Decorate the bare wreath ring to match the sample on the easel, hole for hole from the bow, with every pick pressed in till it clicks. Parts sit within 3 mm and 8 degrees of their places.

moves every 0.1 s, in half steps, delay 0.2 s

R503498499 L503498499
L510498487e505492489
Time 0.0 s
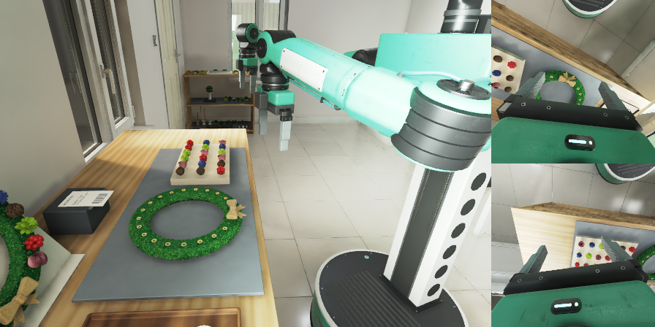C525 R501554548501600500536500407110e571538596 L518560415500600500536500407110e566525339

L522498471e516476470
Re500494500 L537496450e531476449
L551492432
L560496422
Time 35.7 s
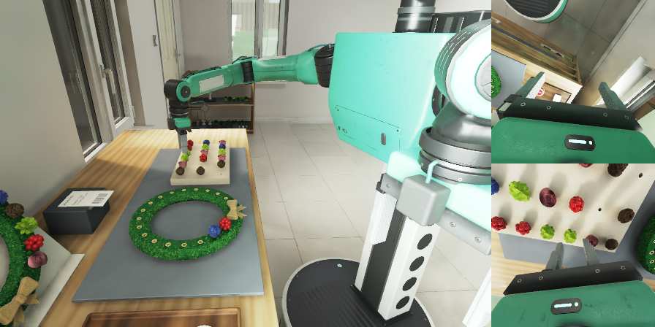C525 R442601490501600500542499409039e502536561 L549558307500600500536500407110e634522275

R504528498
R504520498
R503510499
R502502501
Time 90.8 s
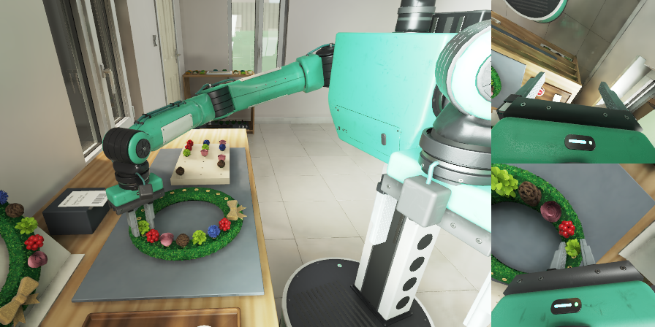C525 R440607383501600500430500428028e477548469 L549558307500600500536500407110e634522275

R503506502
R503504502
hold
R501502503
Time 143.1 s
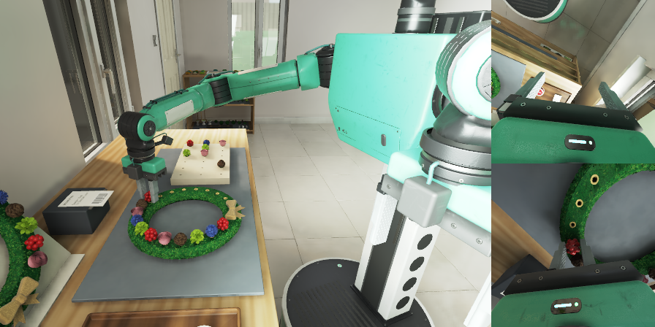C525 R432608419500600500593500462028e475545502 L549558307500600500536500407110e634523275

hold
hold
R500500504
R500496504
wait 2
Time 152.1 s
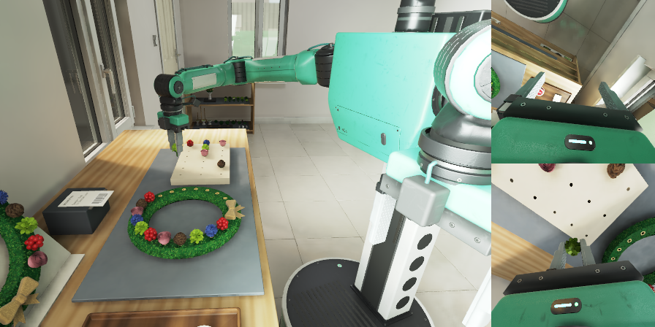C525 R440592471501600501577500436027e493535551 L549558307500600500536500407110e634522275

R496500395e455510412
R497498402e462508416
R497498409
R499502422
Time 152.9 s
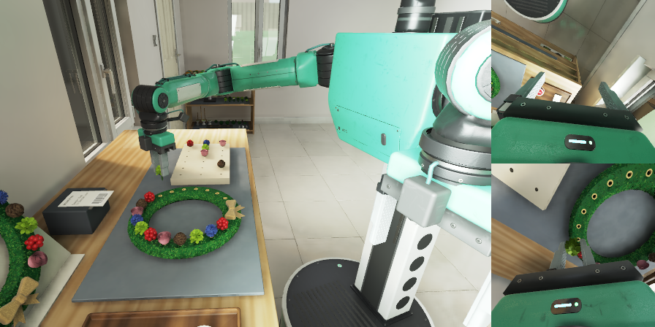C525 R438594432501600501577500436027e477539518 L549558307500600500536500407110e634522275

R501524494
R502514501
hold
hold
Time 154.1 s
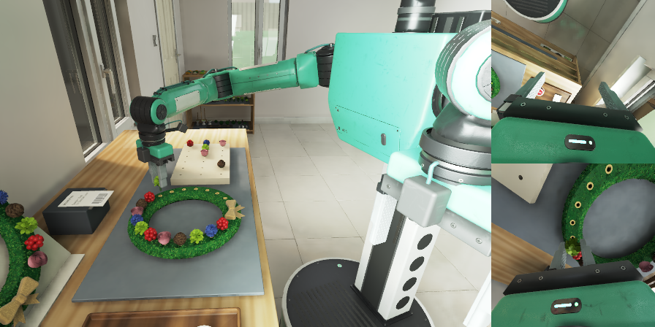C525 R437600428500600501577500436027e476542513 L549558307500600500536500407110e634522275

R501498503
R501498503
R499502502
R497506501
R497508501
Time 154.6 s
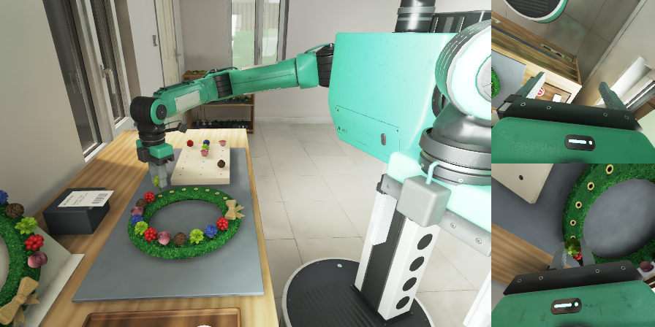C525 R437600428500600501577500436027e476543513 L549558307500600500536500407110e634522275

R497508501
R499508502
R499508502
R499510502
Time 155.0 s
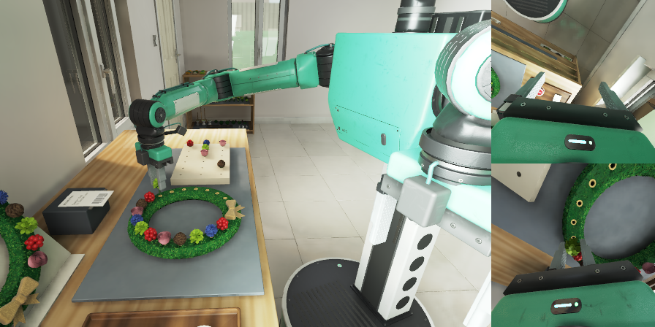C525 R436602428501600501577500436027e476543512 L549558307500600500536500407110e634522275

R501510503
R501510503
R501510503
R501512503
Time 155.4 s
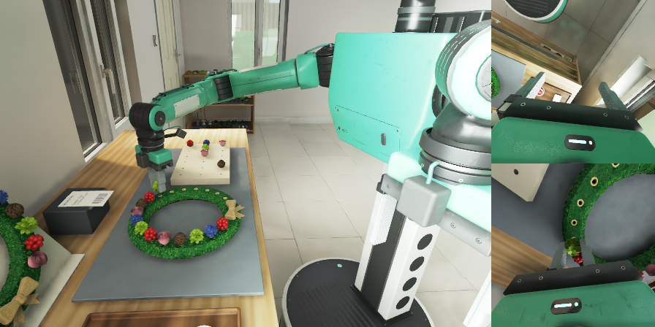C525 R436604428501600501577500436027e476544512 L549558307500600500536500407110e634522275

R500512504
R500516504
R498512503
R500508504
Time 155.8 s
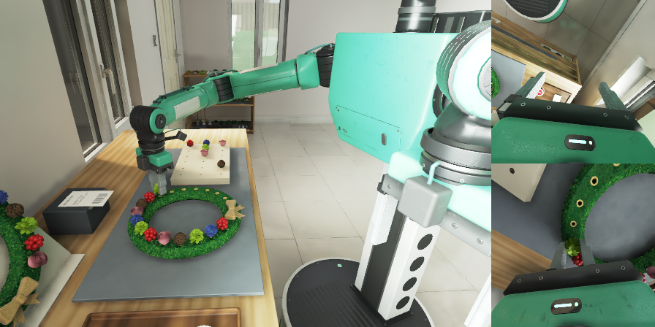C525 R436606428501600500577500436027e477546512 L549559307500600500536500407110e634522275

R500506504e498496496
R500506504
R499504502
R501504503
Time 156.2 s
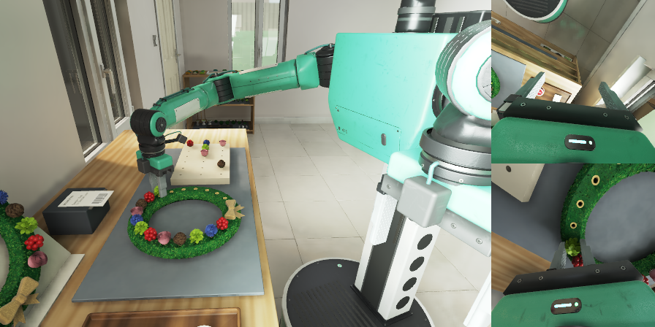C525 R436608428501600501577500436027e477545512 L549558307500600500536500407110e634523275

hold
hold
R501498503
R501494503
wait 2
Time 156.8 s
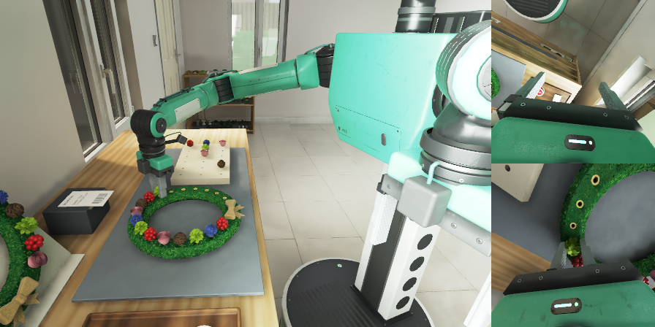C525 R436608428500600501577500436027e477545512 L549558307500600500536500407110e634523275

hold
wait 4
R502496501498500499515
R502496501498500499511
hold
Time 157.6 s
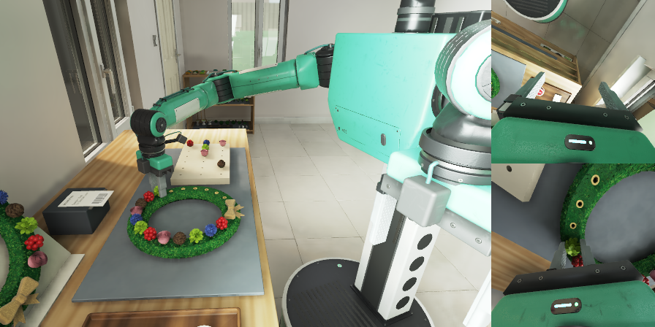C525 R436608428500600501577500436027e477545512 L549558307500600500536500407110e634523275

hold
R501500503
hold
hold
hold
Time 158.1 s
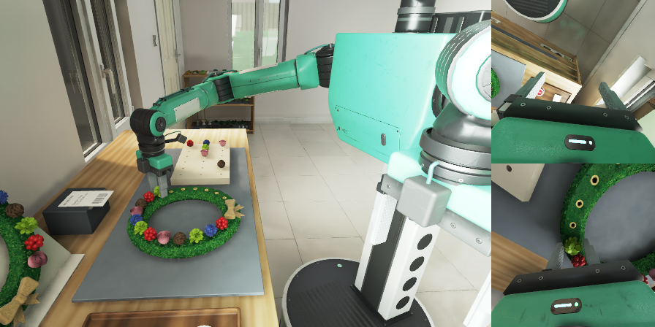C525 R436608428501600500577500436038e477545512 L549558307500600500536500407110e634523275

R501488503
R501474503
R501462503
R504456505500502500500
R508454521502504501500
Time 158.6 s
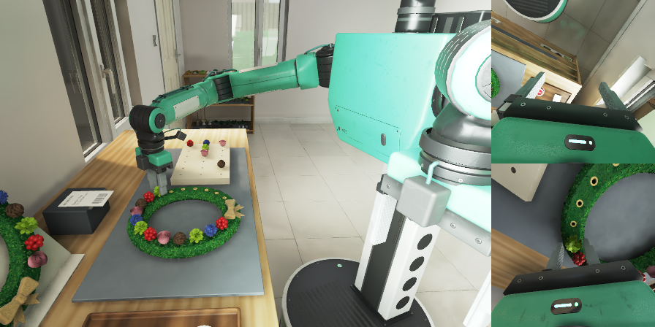C525 R436603428501600500577500436038e476544512 L549558307500600500536500407110e634523275

R513456543500506500500
R521470569500508500500
R527484587500510500500
R530494596500510500500e533490588
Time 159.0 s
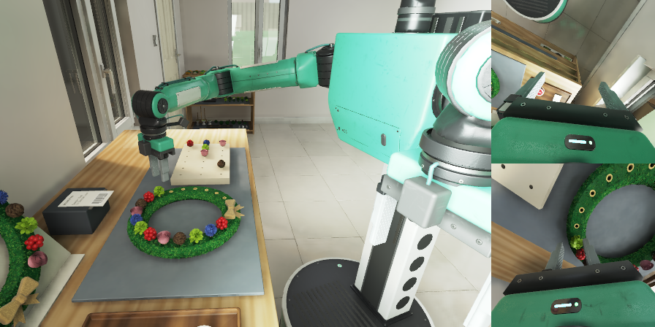C525 R438595436500600500574500433038e478540521 L549558307500600500536500407110e634523275

R532496601500510500500e537486588
R531496603501510498500
R531498606501510498500
R533500607500510500500
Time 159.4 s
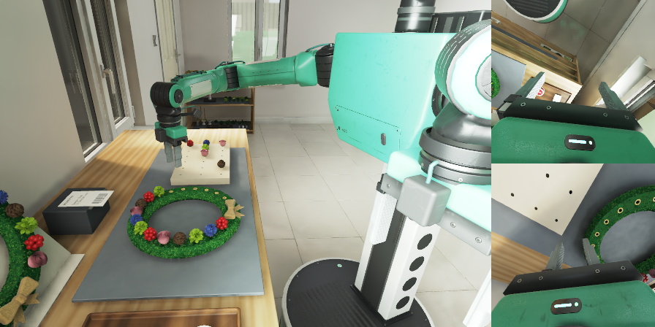C525 R444594454500600501570501428038e484538535 L549558307500600500536500407110e634522275

R535500608500512500500
R536500606499512497500
R535498601499510497500
R534500598500510500500
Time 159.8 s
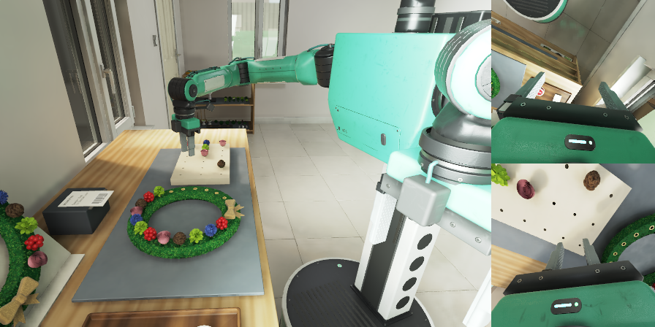C525 R451594476500600500564500423038e496536555 L549558307500600500536500407110e634523275

R530502593500510500500
R524510583500508500500
R522520567501508498500
R517536545
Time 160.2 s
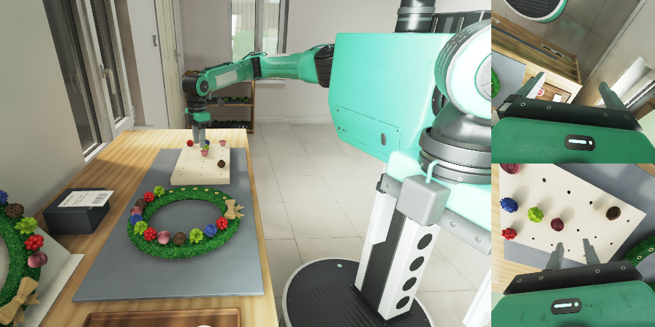C525 R457595496500600500558500419038e511532570 L549558307500600500536500407110e634523275

R510546525500504500500
R503546511
R500538504
R500530500
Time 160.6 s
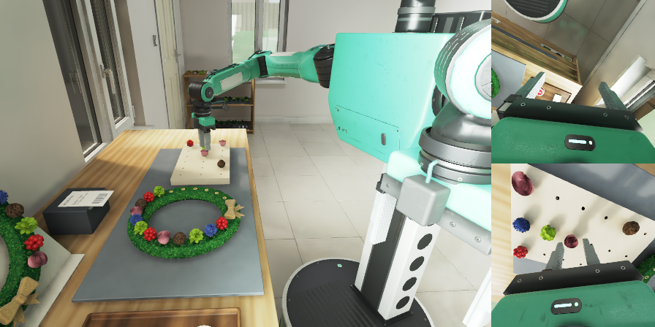C525 R460603505501600500555500416038e519530575 L549558307500600500536500407110e634523275

R502522501
R502512501
hold
hold
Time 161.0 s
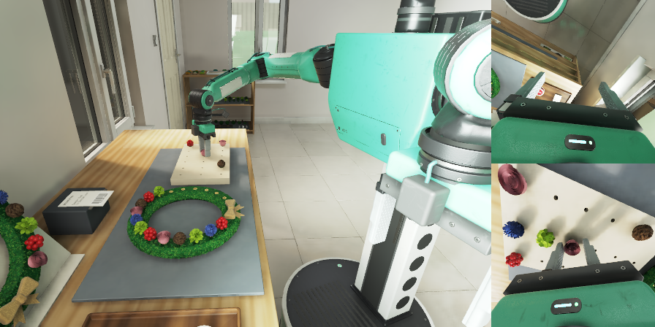C525 R460609505501600500555500416038e518532574 L549558307500600500536500407110e634523275

hold
hold
hold
R501498498
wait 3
R503498499500500500461
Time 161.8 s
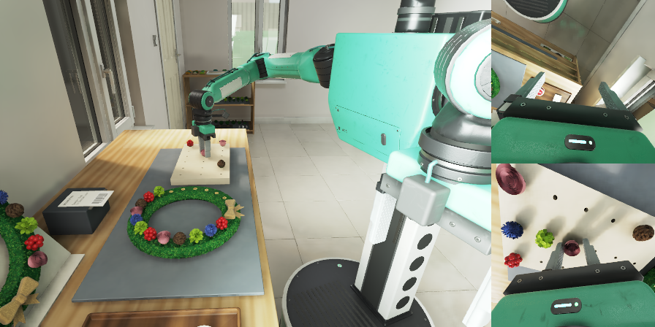C525 R460609505501600500555500416038e518532574 L549558307500600500536500407110e634523275

hold
hold
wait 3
R503490499
R502480501
